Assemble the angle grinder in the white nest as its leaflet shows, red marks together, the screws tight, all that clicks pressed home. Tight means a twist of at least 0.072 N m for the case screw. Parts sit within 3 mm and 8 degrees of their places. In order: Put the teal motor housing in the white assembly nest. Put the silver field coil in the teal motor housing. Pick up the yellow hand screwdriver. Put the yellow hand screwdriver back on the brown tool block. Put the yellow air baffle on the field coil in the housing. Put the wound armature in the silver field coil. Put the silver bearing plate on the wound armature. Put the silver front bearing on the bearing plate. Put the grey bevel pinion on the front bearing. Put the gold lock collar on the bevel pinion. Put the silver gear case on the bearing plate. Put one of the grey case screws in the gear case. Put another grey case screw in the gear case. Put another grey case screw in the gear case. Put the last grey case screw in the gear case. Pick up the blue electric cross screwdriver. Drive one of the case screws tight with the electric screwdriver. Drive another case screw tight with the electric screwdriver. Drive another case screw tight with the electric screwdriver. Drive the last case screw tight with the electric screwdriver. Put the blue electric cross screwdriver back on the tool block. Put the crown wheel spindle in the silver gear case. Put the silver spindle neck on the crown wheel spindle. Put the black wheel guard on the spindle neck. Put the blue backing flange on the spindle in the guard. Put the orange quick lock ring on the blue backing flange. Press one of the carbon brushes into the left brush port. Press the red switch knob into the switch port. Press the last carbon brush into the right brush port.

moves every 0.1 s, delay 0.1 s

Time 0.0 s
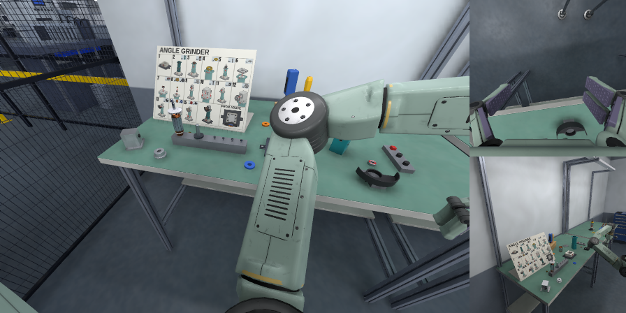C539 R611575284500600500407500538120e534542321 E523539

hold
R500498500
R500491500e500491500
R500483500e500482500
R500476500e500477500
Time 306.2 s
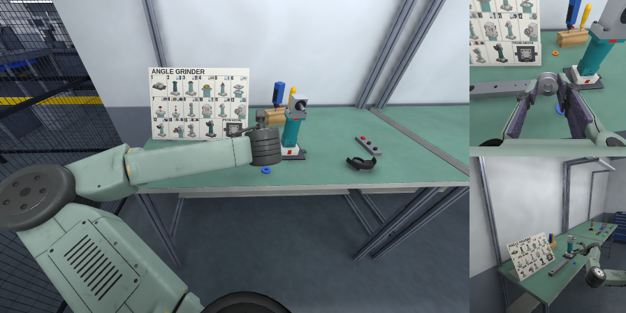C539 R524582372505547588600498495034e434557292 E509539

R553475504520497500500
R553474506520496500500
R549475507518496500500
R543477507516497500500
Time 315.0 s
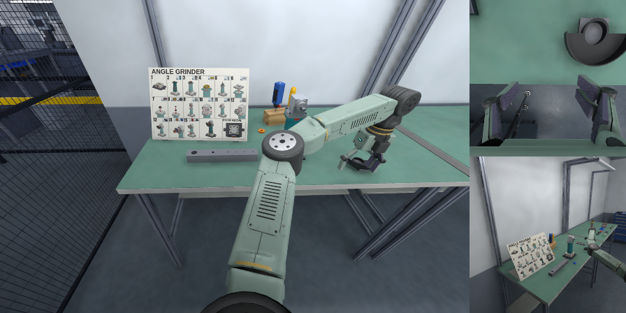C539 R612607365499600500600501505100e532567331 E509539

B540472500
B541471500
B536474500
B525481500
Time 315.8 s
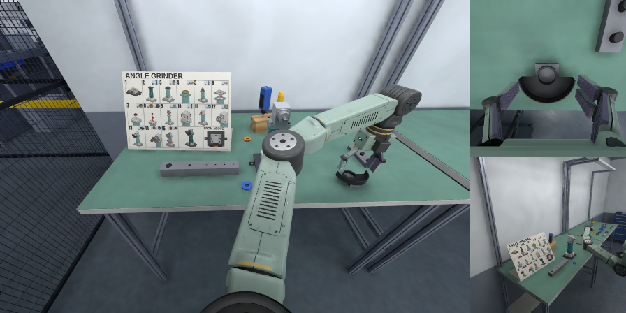C539 R612607365499600500600501505100e532566330 E509539

hold
hold
hold
R500500500500500500520
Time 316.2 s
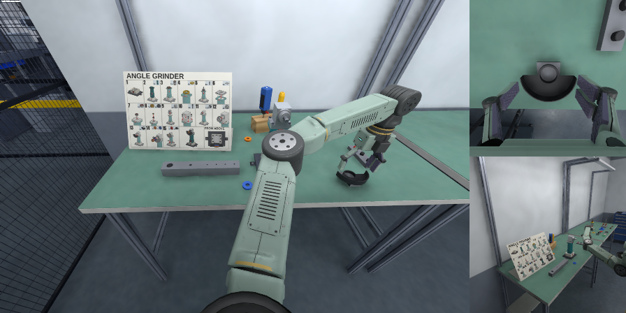C539 R612607365499600500600501505100e532566330 E509539

hold
hold
hold
hold
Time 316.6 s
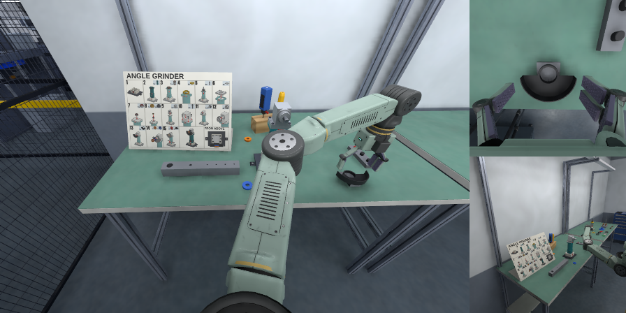C539 R612607365499600500600501505115e532566330 E509539

hold
R500503500
R501514500
R501523501500500499500
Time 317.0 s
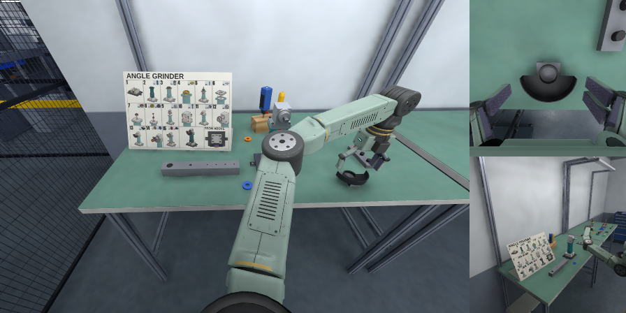C539 R612608365499600500600501505120e532567330 E509539

R501525501
R500518500
R499509499
hold
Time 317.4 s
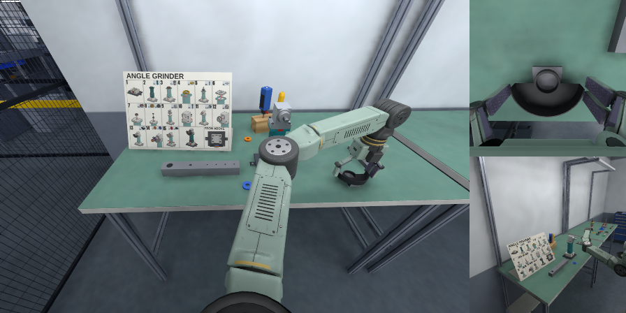C539 R612617365500600500600500505120e530572332 E509539

R500500500
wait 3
R500499500
hold
hold
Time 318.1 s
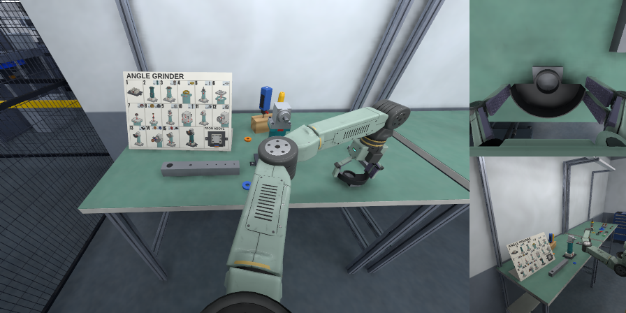C539 R612617365500600500600500505120e530572332 E509539

hold
R500501500
R499503500
hold
R500501500
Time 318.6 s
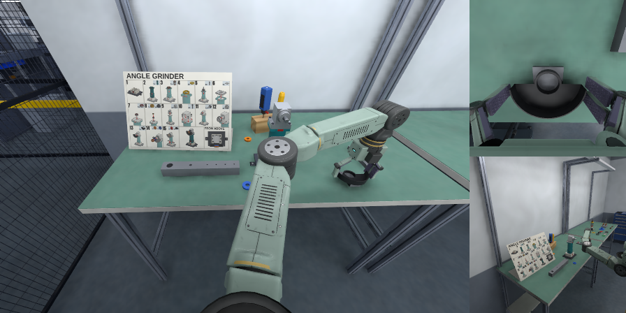C539 R612618365500600500600500505120e529572332 E509539

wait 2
R500500500500500500460
R500500500500500500460
R500500500500500500460
R500500500500500500460
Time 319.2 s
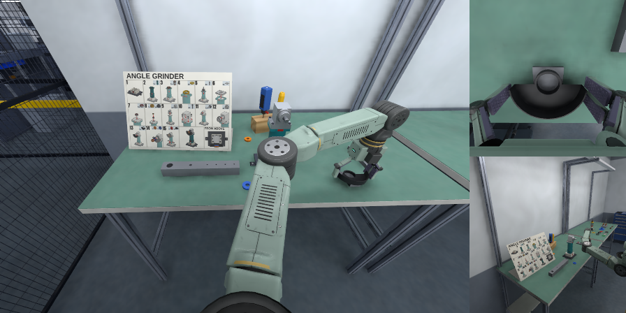C539 R612618365500600500600500505112e529572332 E509539

R500500500500500500460
R500500500500500500490
R500500500500500500490
R500500500500500500490
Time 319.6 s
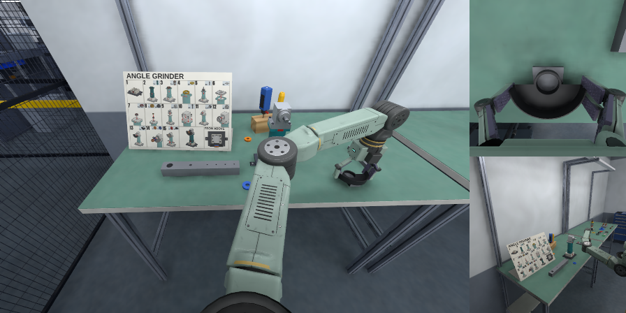C539 R612618365500600500600500505109e529572332 E509539

R500498500
R499490501502501500500
R497480502505501500500
R491473504511501500500
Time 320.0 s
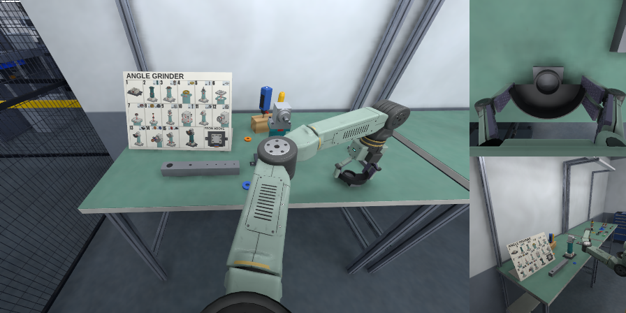C539 R612616365500600501600500504109e529571332 E509539

R486470506517501501500
R481465509523501501500
R478462511526501501500
R476459511529501501500
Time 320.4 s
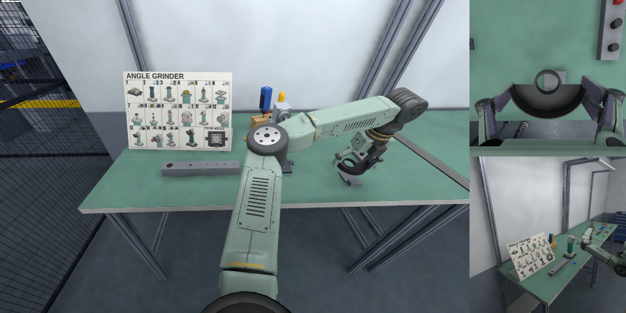C539 R606603368499597525600500503109e521562332 E509539

R475459511529500501500e469472493
R474458511529499501500
R473459511528499501500e473481493
R476463509525499501500e477491496
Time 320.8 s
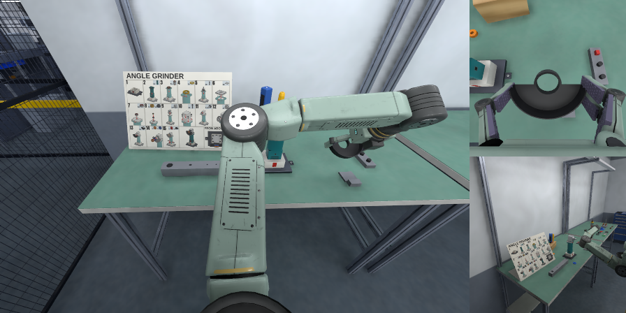C539 R595585373498577564600500503109e507549328 E509539

R480469507521498500500e482492496
R489482504512499500500
R497494501504499500500
hold
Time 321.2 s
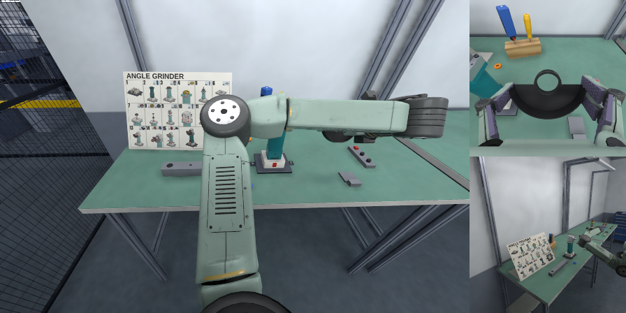C539 R587573375497554584600500504109e499545327 E509539

R500500500
B499501500
B492506500
B480514500
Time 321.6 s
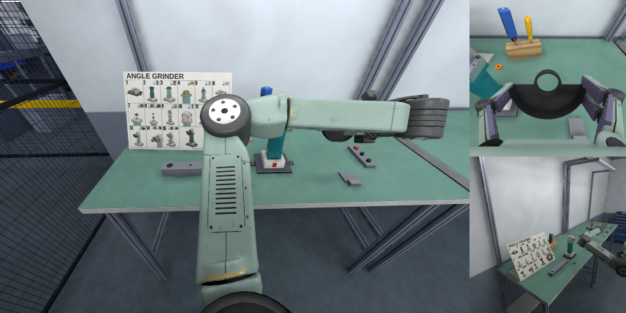C539 R587573375496554584600500505109e499545326 E509539

B468522500
B460527500
B459529500
B465525500
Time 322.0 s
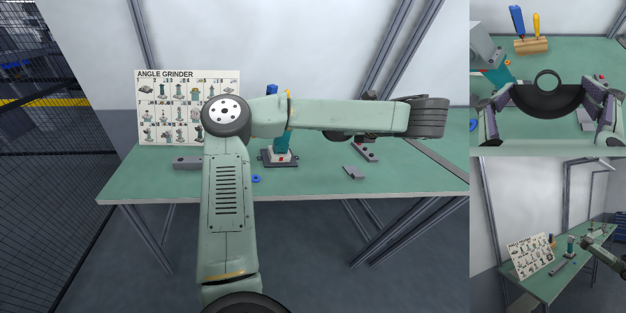C539 R587573375496554584600500505109e499545326 E509539

B476517500
B489507500
hold
hold
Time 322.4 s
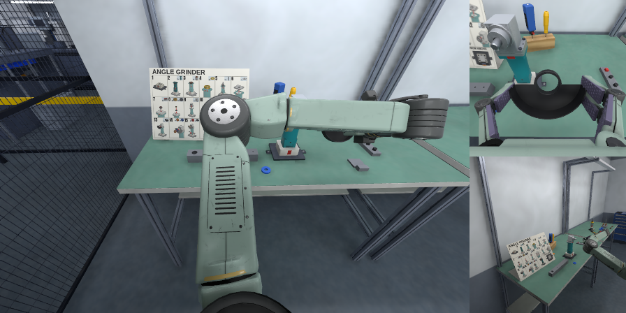C539 R587572376496554584600500505109e499545327 E509539

hold
hold
hold
hold
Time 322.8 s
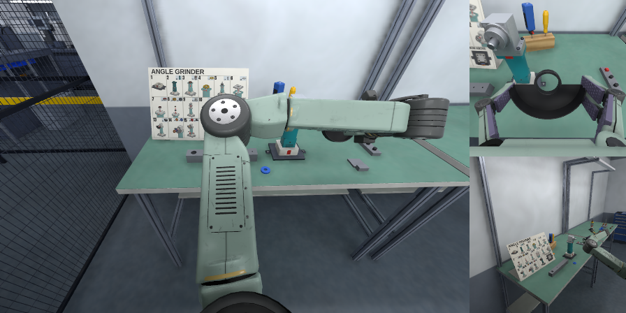C539 R587573375496554584600500505109e499545327 E509539

R485494504508500498500
R470489507517500496500e465506498
R460487511524501496500e456513498
R459488515527500499500e459507494
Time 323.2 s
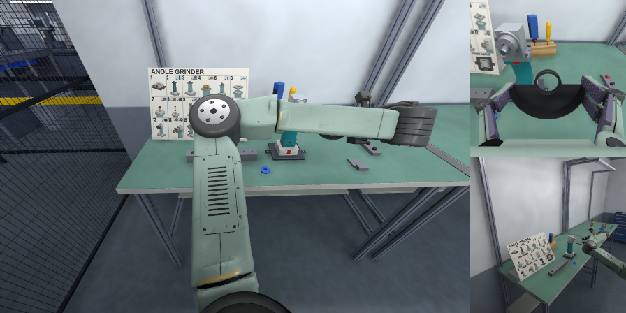C539 R578570377498539592600496504109e487547326 E509539

R459489518528498503500e467497489
R463489519526497506500e476493489
R478493521516498504500e487496494
R492498522
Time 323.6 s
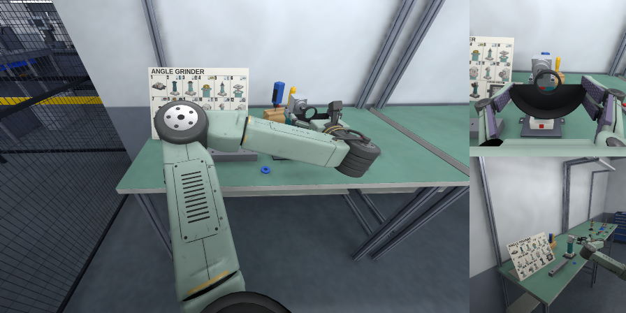C539 R563565384496505600600499504109e477546322 E509539

R499500515
R500500505500500501500
hold
R500499499500500500500
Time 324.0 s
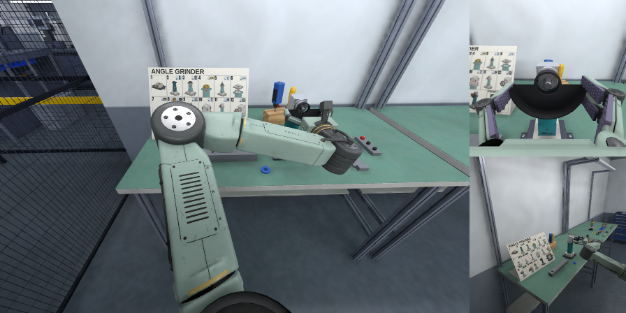C539 R561565390495500600600500505109e476547322 E509539

hold
R500500500
R500501501499501500500
R500501503
R500500504
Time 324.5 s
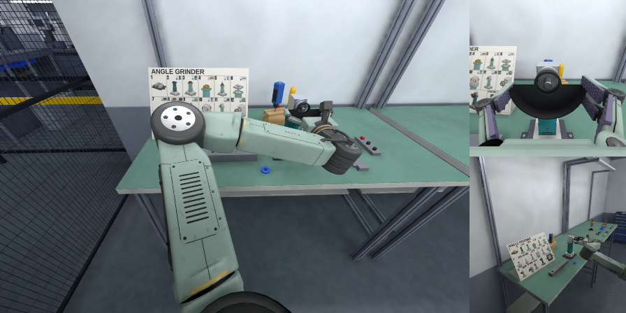C539 R561565390496501600600500504109e476547322 E509539

R500500505
R500500506
R500500506
R499500506
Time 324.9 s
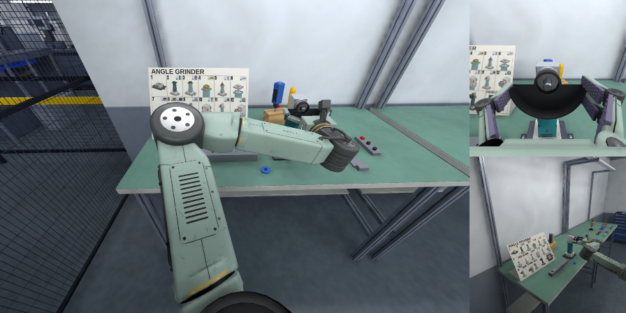C539 R561565392496501600600500504109e475547322 E509539

R499500507
R499501508
R500500507
R500499505
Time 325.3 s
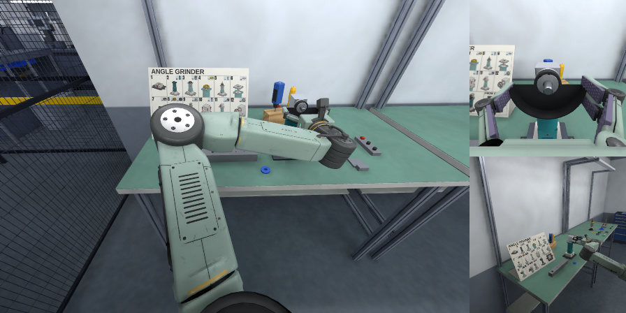C539 R561565395496501600600500504109e475548322 E509539

R500500505
R500500506
hold
R500500500
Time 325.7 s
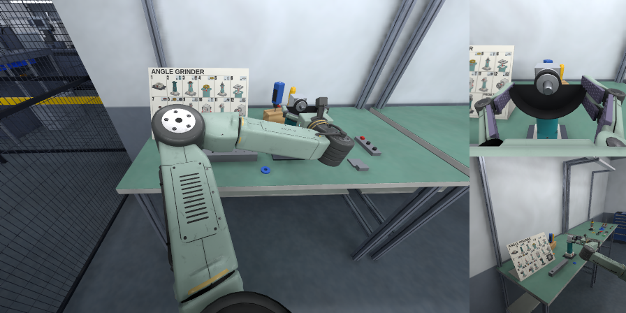C539 R561565397496501600600500504109e476548322 E509539

R500501497
R500500495
R500500496
hold
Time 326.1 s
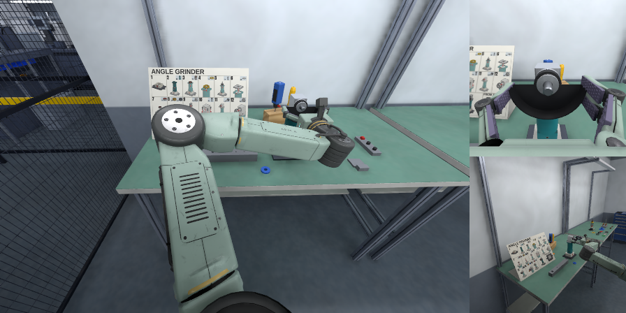C539 R561566396496501600600500504109e475548322 E509539

hold
R500499500500500500514
hold
hold
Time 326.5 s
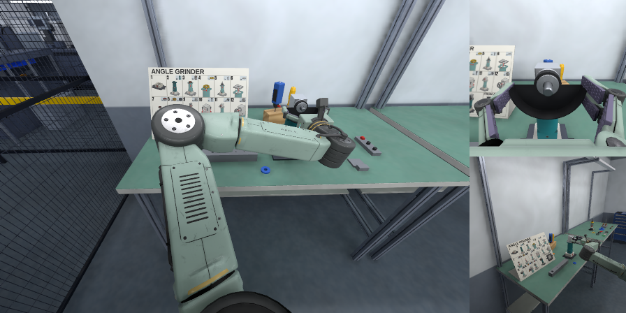C539 R561565395496501600600500504111e475548322 E509539

hold
R500500498
R500500488e501495498
R500501478499500500500e500494497
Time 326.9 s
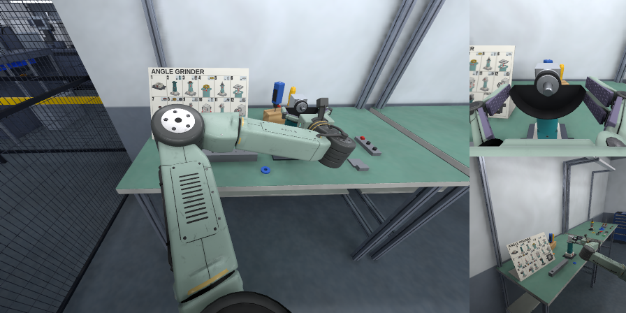C539 R561565395496501600600500504120e475548322 E509539

R499505475495500500500e497496497
R495510477491500500500e493499497
R491517482484500499500e487503496
R488522485478500499500e483506495
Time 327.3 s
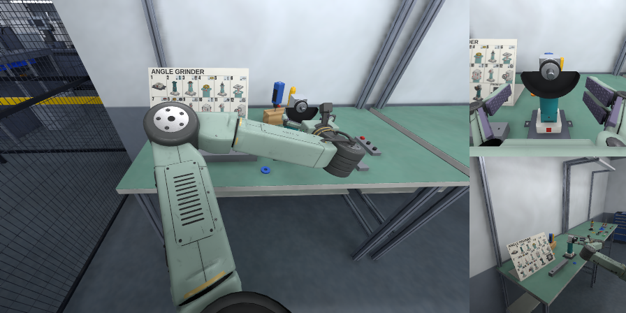C539 R560568384496511599600500504120e474546321 E509539

R485526487474500498500e480510495
R483529487471500498500
R482529490470499498500
R482528492470499498500
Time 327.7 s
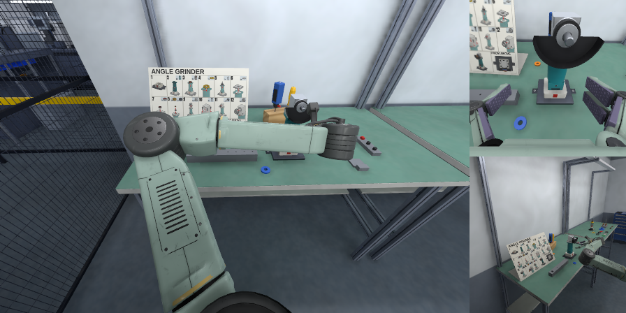C539 R553580378497548587600499504120e465550318 E509539

R482528494469498498500
R481527495469497498500
R482527497470497499500
R481527499470497499500
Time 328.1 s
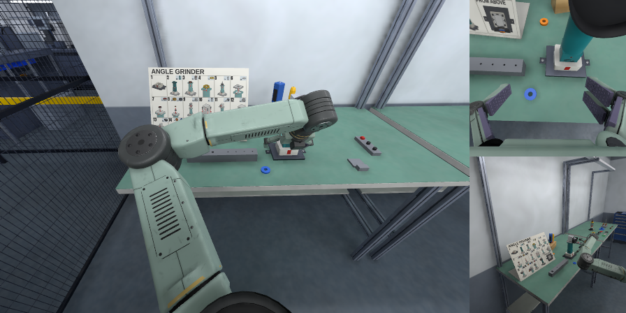C539 R545592376497582557600498508120e461557318 E509539

R481526500470498499500
R481526500470498498500e504510505
R482524500472498498500e505503504
R485519500478498499500e505499503
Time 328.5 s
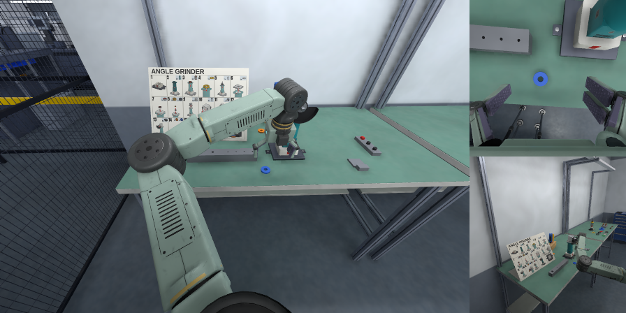C539 R537603375499599516599499512120e461563320 E509539

R491511499488499500500e504499502
R497503500496500500500e501499500
hold
hold
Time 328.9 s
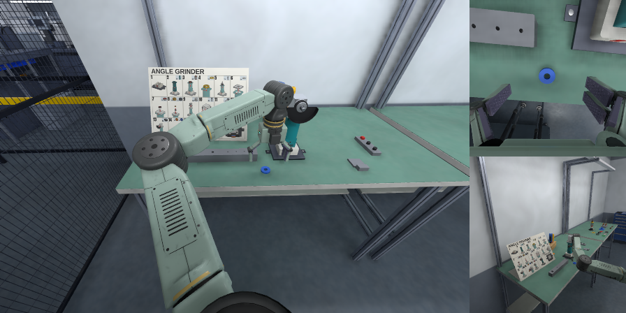C539 R534607375500600499599500513120e463563321 E509539

hold
hold
R500501501
hold
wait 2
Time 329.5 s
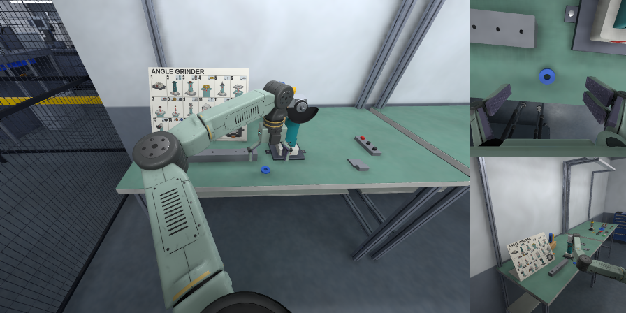C539 R534607375500600500599500513120e463563321 E509539

R499511500500500500460
R499522500500500500460
R499524500500500500460
R500519500500500500460
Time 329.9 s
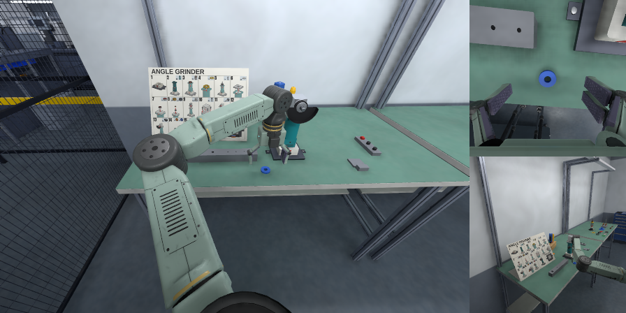C539 R533612376500600500599500513115e462566322 E509539

R500511500501500500460
R500503500500500500460
R500500500500500500466
hold
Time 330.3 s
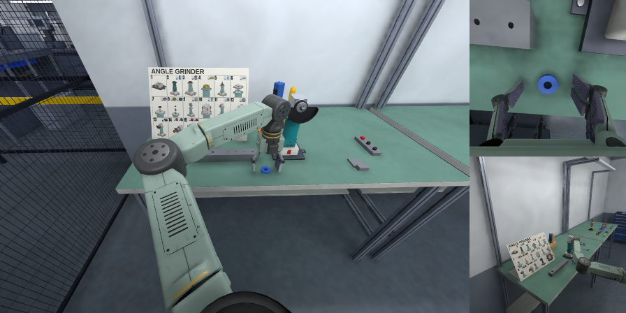C539 R533617376500600500599500513081e462568322 E509539

hold
R500500500500500500460
R500500500500500500460
R500500500500500500460
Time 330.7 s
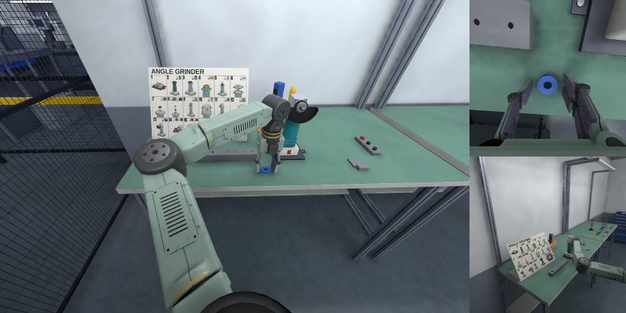C539 R533617376500600500599500513052e462568322 E509539

R500500500500500500460
R500500500500500500463
hold
hold
